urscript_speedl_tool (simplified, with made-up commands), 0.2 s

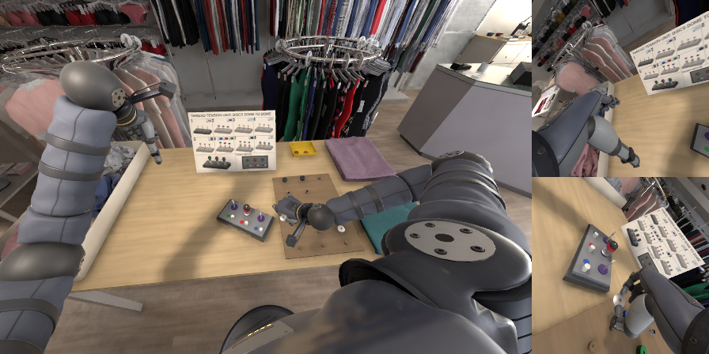R 69 615 348, 1 98 20, -71 -13 69, 10, tips 17 29 107, 18 64 108, 6 44 65, -10 42 58, -22 41 53. L -305 307 391, 0 100 0, 47 0 -88, 96, tips 15 12 123, 21 -106 124, 4 -106 125, -13 -107 122, -28 -104 102. Base. Camera 684, 0 74 67, 100 0 0

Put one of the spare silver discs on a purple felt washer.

right: speedl(in_tool([0.051, 0.095, -0.053, 0.22, 0.20, 0.51]), a=5)
right: rq_move(255)
right: set_thumb([0.000, 0.000, 0.000])
right: set_index([0.000, 0.000, 0.000])
right: set_middle([0.000, 0.000, 0.000])
right: set_ring([0.000, 0.000, 0.000])
right: set_little([0.000, 0.000, 0.000])
left: speedl(in_tool([0.000, 0.000, 0.000, 0.00, 0.00, 0.00]), a=5)
left: rq_move(0)
left: set_thumb([0.000, 0.000, 0.000])
left: set_index([0.000, 0.000, 0.000])
left: set_middle([0.000, 0.000, 0.000])
left: set_ring([0.000, 0.000, 0.000])
left: set_little([0.000, 0.000, 0.000])
set_base([0.000, 0.000, 0.00])
